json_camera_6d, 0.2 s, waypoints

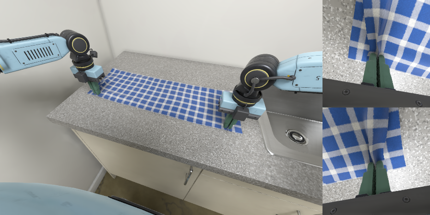R 236 60 469, 0 69 72, 95 23 -22, 3. L -288 -72 595, 0 69 72, 95 21 -21, 2. Camera 396, 0 -69 -72
{"right": {"position": [0.236, 0.060, 0.469], "rotation": [0.313, -0.684, 0.659, 0.950, 0.227, -0.216], "gripper": 0.003}, "left": {"position": [-0.288, -0.072, 0.595], "rotation": [0.301, -0.687, 0.662, 0.954, 0.214, -0.211], "gripper": 0.002}}

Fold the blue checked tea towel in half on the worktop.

{"right": {"position": [0.240, 0.062, 0.469], "rotation": [0.313, -0.684, 0.659, 0.950, 0.227, -0.216], "gripper": 0.011}, "left": {"position": [-0.292, -0.073, 0.596], "rotation": [0.301, -0.686, 0.662, 0.954, 0.213, -0.212], "gripper": 0.012}}
